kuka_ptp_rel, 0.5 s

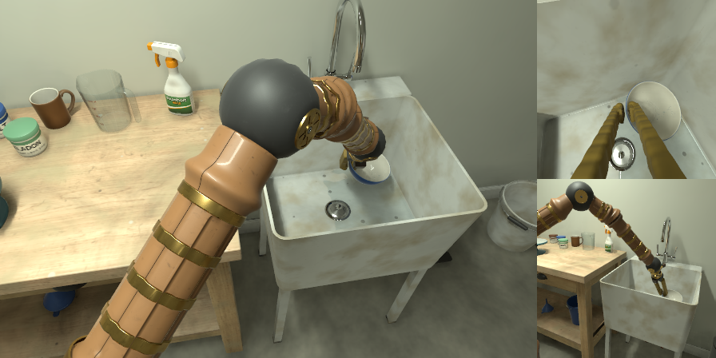R joints 2 53 84 52 21 98, 1175 47 688, 49 26 -83, 55 -83 6, 10. Camera 297 -242 1626, 53 38 -76, 58 -81 0

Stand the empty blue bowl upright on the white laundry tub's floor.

PTP_REL {A1 -0.88, A2 3.27, A3 0.88, A4 6.61, A5 -8.42, A6 -15.31}
GRIP(0.4)
